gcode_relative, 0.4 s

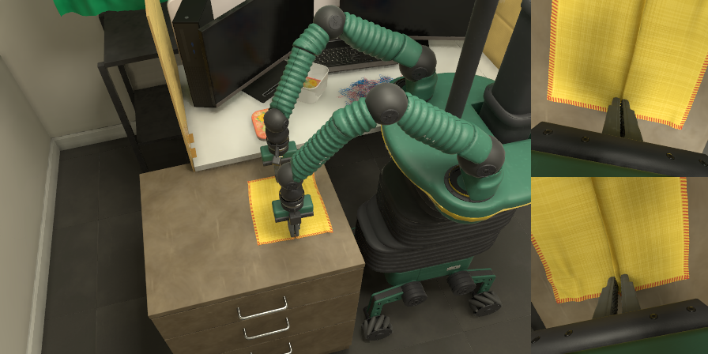R 523 -107 -17, 0 0 -100, 100 -3 0, 9. L 529 112 -16, 0 0 -100, -100 3 0, 3. Base. Camera 671 887 1176, -6 -65 -76, -98 19 -8

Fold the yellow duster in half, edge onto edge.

T1 G91 G1 X-2.1 Y0.7 Z12.9
T2 G91 G1 X-2.8 Y-0.9 Z12.9 A0.0 B0.0 C0.0 S2.6
